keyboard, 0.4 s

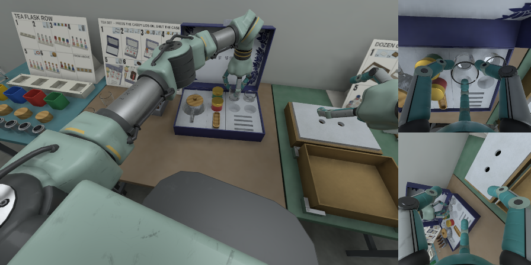R 375 272 300, 16 63 76, -16 78 -61, 95, tips 0 -56 147, 49 28 147, -48 28 147. L 157 427 563, 3 100 5, 90 -5 43, 45, tips 0 31 147, 26 -15 146, -26 -15 146. Base. Head 22 52. Camera 520, 0 80 61, 100 0 0

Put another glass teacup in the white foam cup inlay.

L> f10 x15
